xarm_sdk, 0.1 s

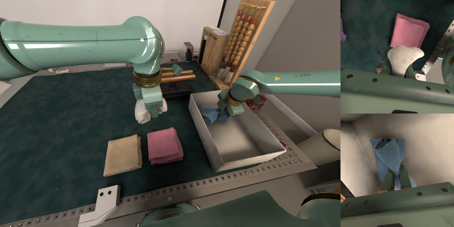R 467 -329 872, 24 0 -97, -97 3 -24, 13. L 441 -22 994, 0 0 -100, -100 -3 0, 18. Base. Camera 175 -18 1289, 63 -15 -76, -22 -97 0
right.set_servo_cartesian([466.8, -328.5, 872.1, -166.0, 0.4, -91.4])
right.set_gripper_position(101)
left.set_servo_cartesian([441.0, -21.6, 993.9, -179.8, 0.2, -88.2])
left.set_gripper_position(140)
base.move(0.0, 0.0, 0.0)

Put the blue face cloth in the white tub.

right.set_servo_cartesian([454.7, -326.9, 860.4, -162.5, 0.2, -91.4])
right.set_gripper_position(69)
left.set_servo_cartesian([441.1, -21.5, 993.9, -179.8, 0.2, -88.3])
left.set_gripper_position(100)
base.move(0.0, -0.2, 0.0)
